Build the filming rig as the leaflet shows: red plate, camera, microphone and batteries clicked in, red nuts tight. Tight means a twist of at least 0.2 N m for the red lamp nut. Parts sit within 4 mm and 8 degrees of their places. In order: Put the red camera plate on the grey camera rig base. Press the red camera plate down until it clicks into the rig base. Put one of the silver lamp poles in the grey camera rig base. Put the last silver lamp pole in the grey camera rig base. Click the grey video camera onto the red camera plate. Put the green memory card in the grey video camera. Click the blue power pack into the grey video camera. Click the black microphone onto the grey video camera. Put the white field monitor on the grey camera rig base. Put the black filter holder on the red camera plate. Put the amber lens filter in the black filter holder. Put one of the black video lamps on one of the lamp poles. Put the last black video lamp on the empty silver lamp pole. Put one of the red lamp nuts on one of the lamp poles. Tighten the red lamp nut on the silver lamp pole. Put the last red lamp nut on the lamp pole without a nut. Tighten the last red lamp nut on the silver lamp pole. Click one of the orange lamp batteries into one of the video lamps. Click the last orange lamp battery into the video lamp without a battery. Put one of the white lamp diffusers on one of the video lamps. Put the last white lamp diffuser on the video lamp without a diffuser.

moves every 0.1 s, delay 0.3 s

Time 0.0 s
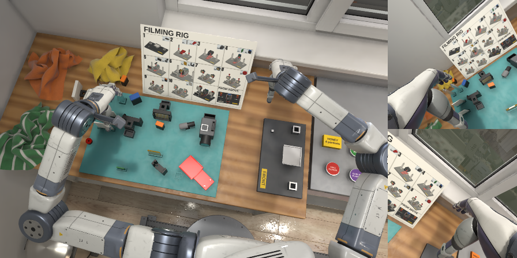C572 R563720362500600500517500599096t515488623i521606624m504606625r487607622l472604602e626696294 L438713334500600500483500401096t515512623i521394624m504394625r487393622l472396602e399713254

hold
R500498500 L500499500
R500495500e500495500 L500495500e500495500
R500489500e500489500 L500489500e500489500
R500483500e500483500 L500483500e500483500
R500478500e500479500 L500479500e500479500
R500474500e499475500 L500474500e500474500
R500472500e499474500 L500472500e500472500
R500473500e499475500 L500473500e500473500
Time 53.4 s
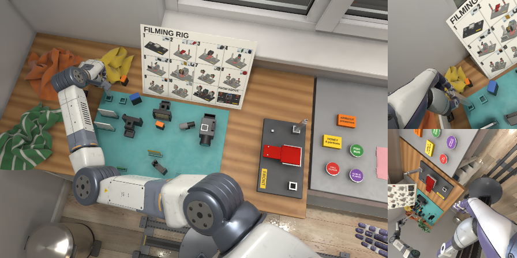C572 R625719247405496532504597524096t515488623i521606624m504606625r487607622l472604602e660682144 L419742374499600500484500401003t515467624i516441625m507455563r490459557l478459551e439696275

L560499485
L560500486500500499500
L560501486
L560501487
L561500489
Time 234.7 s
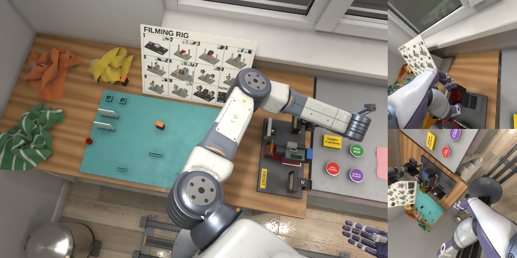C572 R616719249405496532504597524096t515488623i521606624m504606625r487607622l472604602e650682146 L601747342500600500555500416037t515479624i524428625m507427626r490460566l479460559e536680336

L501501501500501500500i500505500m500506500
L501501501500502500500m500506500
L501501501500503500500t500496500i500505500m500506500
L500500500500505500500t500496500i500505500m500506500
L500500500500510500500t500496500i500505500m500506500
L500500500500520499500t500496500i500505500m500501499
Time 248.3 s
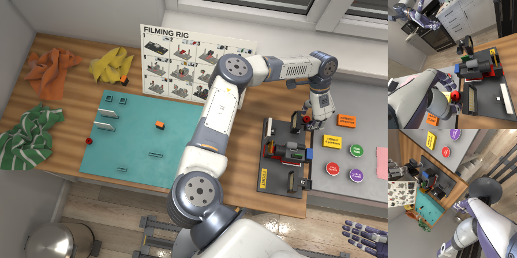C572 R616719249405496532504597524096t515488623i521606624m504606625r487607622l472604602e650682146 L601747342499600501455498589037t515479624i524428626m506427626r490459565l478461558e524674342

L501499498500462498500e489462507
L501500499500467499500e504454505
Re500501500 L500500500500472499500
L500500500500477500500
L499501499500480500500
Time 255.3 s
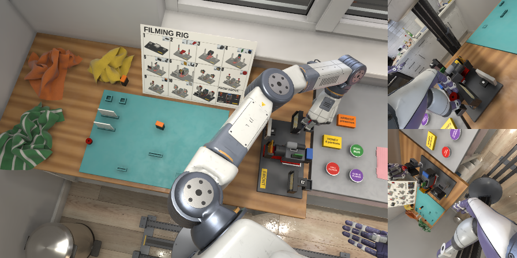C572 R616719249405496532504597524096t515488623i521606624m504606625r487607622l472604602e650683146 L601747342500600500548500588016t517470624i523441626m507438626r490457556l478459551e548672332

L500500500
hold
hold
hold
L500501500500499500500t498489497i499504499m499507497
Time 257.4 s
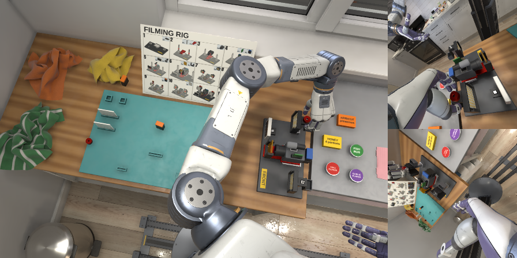C572 R616719249405496532504597524096t515488623i521606624m504606625r487607622l472604602e650683146 L601748342500600500488500599036t515478625i524428626m507428626r490460565l478461559e532673340

hold
hold
hold
hold
hold
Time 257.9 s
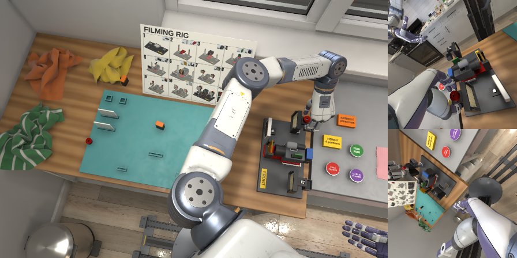C572 R616719249405496532504597524096t515488623i521606624m504606625r487607622l472604602e650683146 L601748342500600500493500600036t515478625i524428626m507428626r490460566l478461559e533673339

Lt500487500i500512500m499513500
hold
Lt500487499i500513499m500512499
Lt501493497i499502499m500504497r500500499
Lt501491496m500504496r500500498l501500499
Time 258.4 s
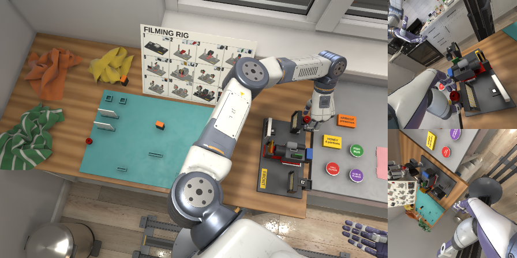C572 R616719249405496532504597524096t515488623i521606624m504606625r487607622l472604602e650683146 L601748342500600500493500600031t515476625i524430626m507430626r490460566l478461559e533673339

L500501500500502500500t501490496m499505496r500500497l501500498
L501500500500506500500t501486497i499507499m499511497
L501499500500511500500t501486497i499508498m499512497r500499498l500499498e515497495
L500499500500516500500t501485496i499509497m500512496
L500500500500519501500t501483495i499508497r500499499
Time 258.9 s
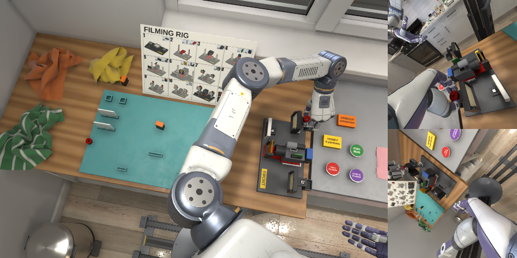C572 R616719249405496532504597524096t515488623i521606624m504606625r487607622l472604602e650683146 L601748342500600500494500600020t515470624i523436625m506434626r490460564l479461558e533673339

L500500500500521501500t501482495r500500499l500500499
L501500499500521500500t501481494i499509497r500500498
L500499500500520500500t500480494l500500499
L499500500500519500500t498479493i498511497m500509497
L499500500500518500500t498478493
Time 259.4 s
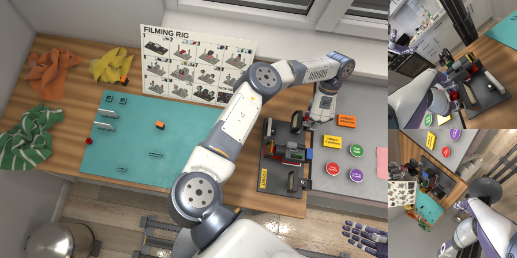C572 R616719249405496532504597524096t515488623i521606624m504606625r487607622l472604602e650683146 L601748342500600500520500598017t516470625i524438625m506438625r490459562l479460556e542673335

L500500500501516500500t497477492i498512496m500509496l500500499
L500500500501512501500
L499500500500508501500t496476491i498514495m499510495
L499500500500506500500t496474490r500499499
L499500501500506500500
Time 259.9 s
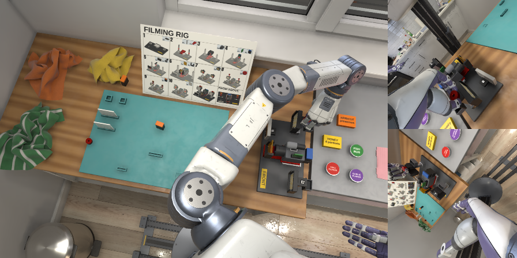C572 R616719249405496532504597524096t515488623i521606624m504606625r487607622l472604602e650683146 L601748342500600500550500587016t518469625i524437626m506439625r490459560l478460555e550673330

L500500500500506500500t496472489i498515495m500511496l501500499
L500500500500505500500
L500500500500505500500t496471488i498517494m501512495r499500499
L500500500500505500500t495470487l500499499
L500500500500505500500t495469486m500513494
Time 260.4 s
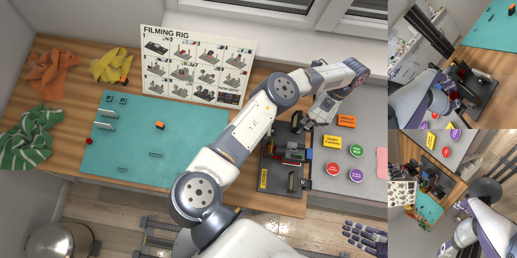C572 R616719249405496532504597524096t515488623i521606624m504606625r487607622l472604602e650683146 L601748342500600500558500582015t518469625i523437626m505439625r490458560l478460554e551673329

L499500501500505500500t495468485i497518493
L499500501500505500500
L500500500500505500500t496467485i496518493m501515493r500500499
L500500499500505500500t496467484i496518493m501516492
L500500499501505500500t496466484m501517492l500500499
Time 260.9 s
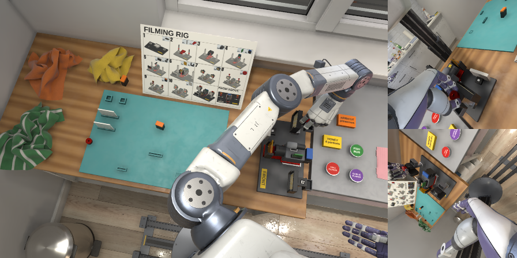C572 R616719249405496532504597524096t515488623i521606624m504606625r487607622l472604602e650683146 L601748342500600500564500577014t518468624i525438625m505439626r490458559l478459553e552673328

L500500500501505500500t496464483i496520492r500499499
L500500500500505500500
L500500500500505500500t496462481m499518491e504496498
L500500500500505500500t496461480i496521491r500500499
L500500500500505500500
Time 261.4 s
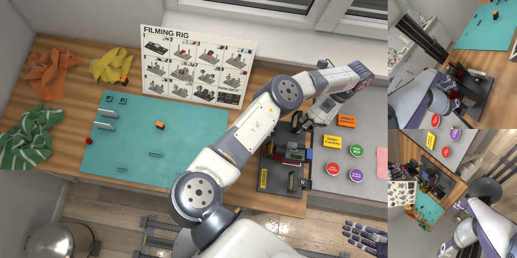C572 R616719249405496532504597524096t515488623i521606624m504606625r487607622l472604602e650683146 L601748342500600500569500572015t518468624i525438625m506438626r490458558l478459552e553673328

L500500499500505500500t497460479i497523490m501520490l500499499
L500500499500505500500
L500500499500505500500t496460478m501520489r500499499
L500500500500505500500i494519492
L500500499500505500500i493517492m503522488
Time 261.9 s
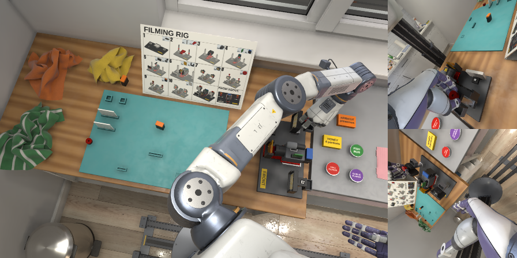C572 R616719249405496532504597524096t515488623i521606624m504606625r487607622l472604602e650683146 L601748342500600500575500567013t517467624i526439625m504439626r490458557l478458551e554672327

L501500498500505500500t498464480i494513494m506526486
L501500498500505500500
L500500499501505500500i495517492m503526487
L501500498501505500500i496514493m500525488
L501500498500505500500t498463480i496513494m499524488
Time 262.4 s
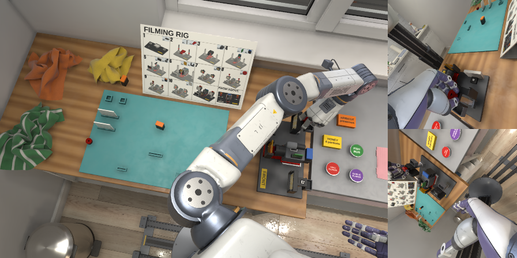C572 R616719249405496532504597524096t515488623i521606624m504606625r487607622l472604602e650683146 L601748343500600500579500562010t515464623i526443624m501435626r490457556l478458551e555672326

L502501497500505500500t499464481i497507497m495521491
Lt501469484i499502499m494522490
L504501491500502499500t503471486i500501500m499525488
hold
hold
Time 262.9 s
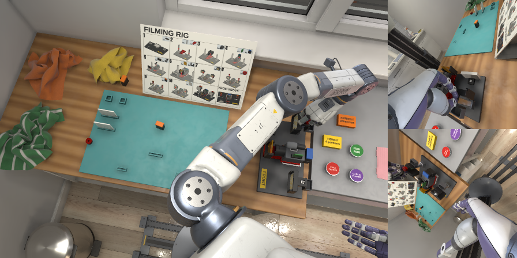C572 R616719250405496532504597523096t515488623i521606624m504606625r487607622l472604602e650683146 L600748345499600500583501556003t510462622i521455619m506434626r490457556l478458551e555671326

hold
L504501491499499499500t501484494m500513495
L505500489499498499500t500501500i500499500m501500500
L505500489499494499500t500502500i500498500m500498500
L504500491499489500500t498503500i500495501m499496500
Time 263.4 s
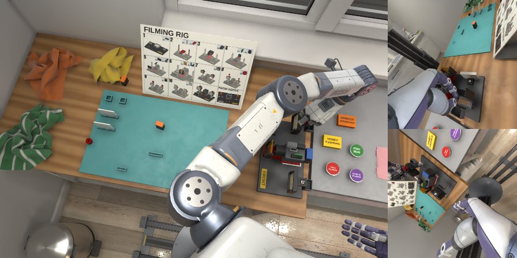C572 R616719250405496532504597524096t515488623i521606624m504606625r487607622l472604602e650683146 L600748344499600501584500554003t511463623i521456619m505435626r490457556l478458551e555671326

L503501493499472500500t498510500i502485504m500491499r500501502l500501501
L503501493500456499500t500514500i503477506m500490499r500502505l501502505e481503515
L503501493500445499500t502511500i503467507m500496499r500501504l501501503e466502524
L502501492500443499500t502504501i503463508m500503500r500503504l501501505e455501530
L502502491499442499500t502500501i503460507r500502504l501501504e447502531
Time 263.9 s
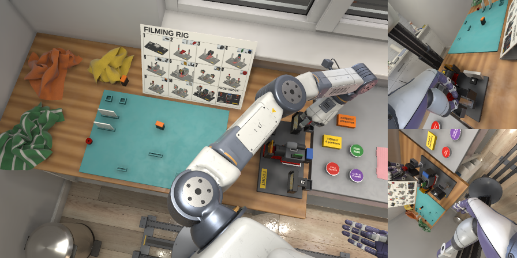C572 R616719250405496532504597524096t515488623i521606624m504606625r487607622l472604602e650683146 L601748343499600501574500567012t512469623i521455618m506429626r490457556l478458551e554672327

L504503490499446499500i502458506e445502526
L502500498499462500500i500494501m500502499r500500502l500501502e460499517
L501499500i500512501r500500502
Li500517500l500500501
L500500500500499499500i500512499
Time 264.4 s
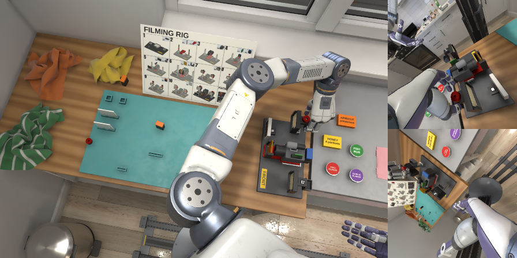C572 R616719249405496532504597524096t515488623i521606624m504606625r487607622l472604602e650683145 L601748341499600501492499600043t515479624i524413625m506428626r490460564l479461558e534672339

Lr500499501
hold
hold
L498500503500502500500
L496500504500504500500
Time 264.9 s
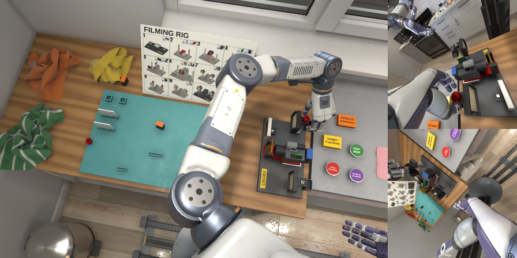C572 R616719249405496532504597524096t515488623i521606624m504606625r487607622l472604602e650683146 L602748341500600500477500597035t515479625i524428625m506429625r490460566l478461559e529672341

L496500503
hold
hold
hold
Lt500488500i500511500m500511500
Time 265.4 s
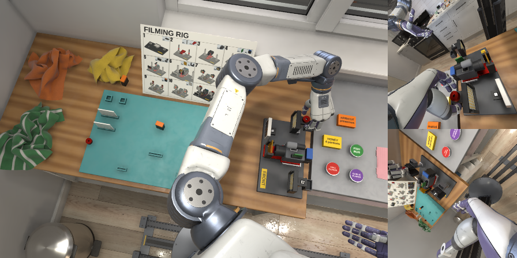C572 R616719249405496532504597524096t515488623i521606624m504606625r487607622l472604602e650683146 L600748342500600500480500598035t515478625i524428625m506429625r490460566l479461559e529672341

hold
Lt500488500i499512500m500512500
Lt501493497i499502499m500502498
L500500500500501500500t503476490i498508496m499509495r500500497l500500498
L500500500500502500500t505461480i497515493m499515491l501500497
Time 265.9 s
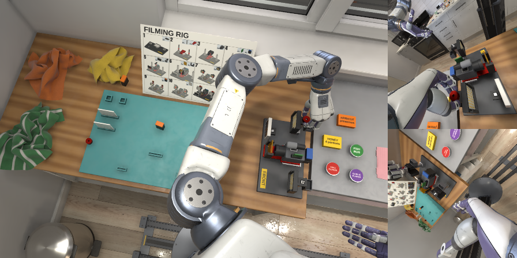C572 R616719249405496532504597524096t515488623i521606624m504606625r487607622l472604602e650683146 L600748342500600500480500598019t515471625i524437625m506437626r490460566l479461559e529672341

L500499500500506500500t505461479i497519492m499519490r500500497
L500498500500511500500t505462480i497521491m500521489r500500497l501499497
L500498500500514500500r500500497
L500499500500515500500r500500497l500500498
L499499501500514501500t502461479i494520492m494520490r500500497l500500498
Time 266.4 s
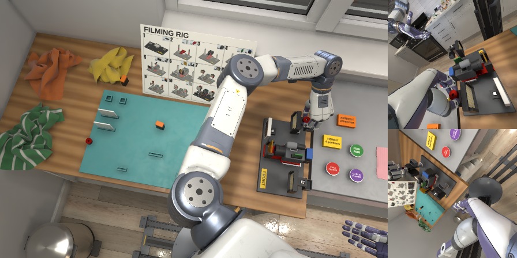C572 R616719249405496532504597524096t515488623i521606624m504606625r487607622l472604602e650683146 L600748342500600500486500599015t515466623i524437625m505436625r490460563l479461557e530672341

L498499501500512500500
L498499500500508500500r500499497l500499498
L498499500500505500500
L499499500500504501500
L499499500500504500500t498461480i498522491m497518491r499499499l500499499
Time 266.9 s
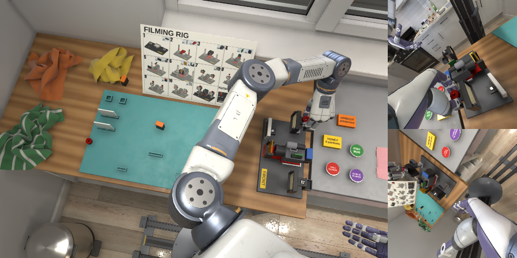C572 R616719249405496532504597524096t515488623i521606624m504606625r487607622l472604602e650683146 L601748342500600500507500600015t520468624i523436625m508438624r490460559l479460553e537673338

L498499500500503500500
L498499501500503500500
L499500500500505500500t498462480i495521492r500498499
L500500500500508500500
L500500499500509500500
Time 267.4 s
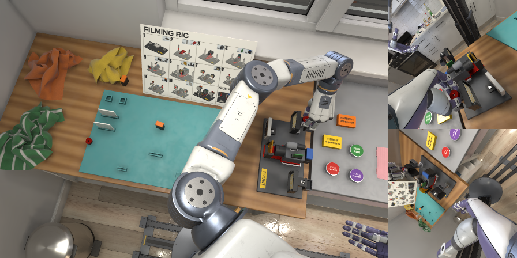C572 R616719249405496532504597524096t515488623i521606624m504606625r487607622l472604602e650683146 L600748342500600500513500599014t519467624i526437625m505439624r490458557l478458551e538673337

L500500499500510500500
L500500500500510500500t497463480m501519490
L500499500501509500500
L500499500501507500500
L499500500500505500500t495463480m499518491
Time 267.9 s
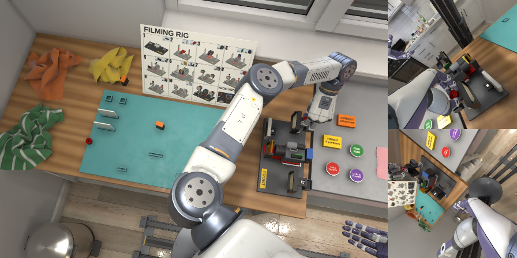C572 R616719249405496532504597524096t515488623i521606624m504606625r487607622l472604602e650683146 L600748342500600500525500597013t520466623i525437625m504438624r490457556l478458551e541673335

L499500501500504500500
L499500501500504500500e505496498
L499500500500499500500t493463480e499500501
hold
L499500500
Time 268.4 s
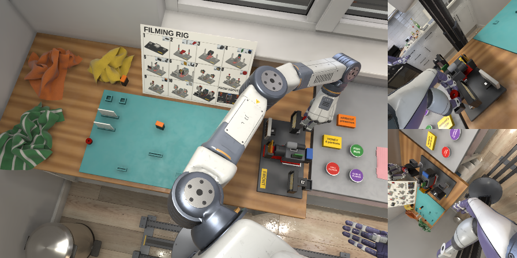C572 R616719249405496532504597524096t515488623i521606624m504606625r487607622l472604602e650683146 L601748342500600500534500594014t521467624i526437625m507438624r490457556l478458551e544673334

hold
Lt492463480
L499500500500502500500
L499500500500504500500
L499500500500506500500
L500500500500500500500
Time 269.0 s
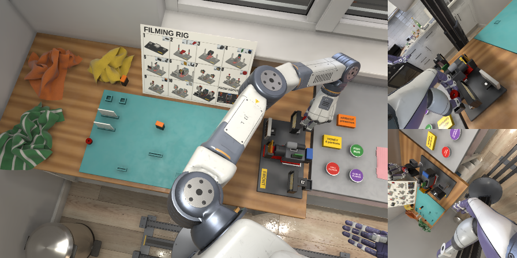C572 R616719249405496532504597524096t515488623i521606624m504606625r487607622l472604602e650683146 L601748342500600500532500595014t520467624i526437625m508438624r490457556l478458551e544673334

Lt491463480i495520492m498518492
hold
L499500500
Lm499520490
hold
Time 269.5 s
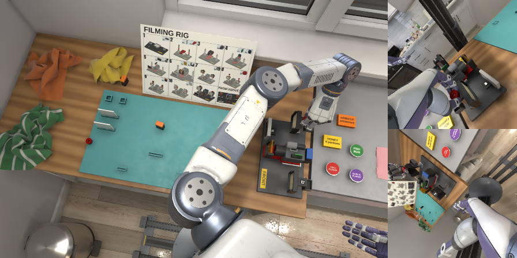C572 R616719249405496532504597524096t515488623i521606624m504606625r487607622l472604602e650683146 L601748342500600500533500594014t518467624i526437625m507437625r490457556l478458551e544673333

hold
Le498509499
Le496515497
Le496518496
Le497515496
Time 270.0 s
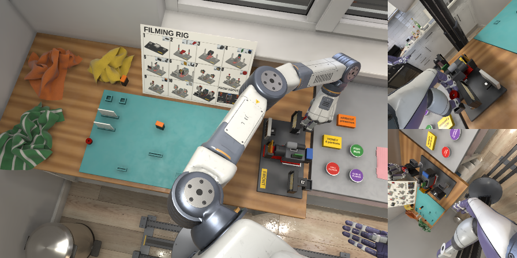C572 R616719249405496532504597524096t515488623i521606624m504606625r487607622l472604602e650683146 L601748342500600500533500594015t517467624i525438625m508437625r490457556l478458551e544674334

Lt494463481i496517493m497521489e498515495
Lt499463481i498512494m495523488e500515494
Lt503464482i499506498m495529486e501515492
Lt506466484i499504499m499529485e502515492
Lt508467485m503531485e503514491
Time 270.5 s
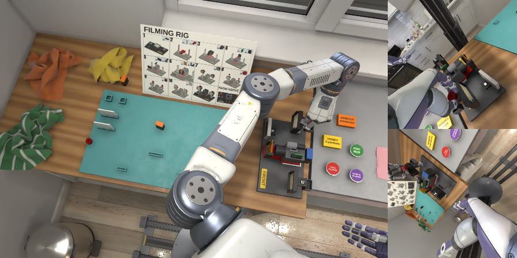C572 R616719249405496532504597524096t515488623i521606624m504606625r487607622l472604602e650683146 L600748343500600500533501594009t509465622i522449621m510434626r490457556l478458551e542681332

Le503514491
Le503513491
hold
Lt506467484i500499500m499529485
Lt507468485
